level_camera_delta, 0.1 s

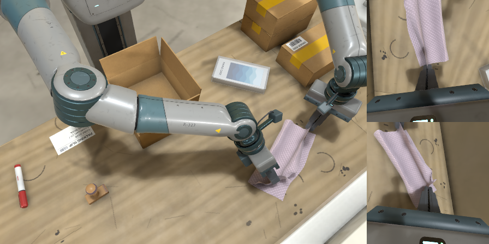R 246 768 244, 50 83 -24, 26 -41 -88, 2. L 395 780 417, -1 100 -1, -80 0 60, 3. Camera 809, -1 88 48, 100 1 0

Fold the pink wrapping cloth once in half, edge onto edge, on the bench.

R499501501517492491498 L501500501501500500501
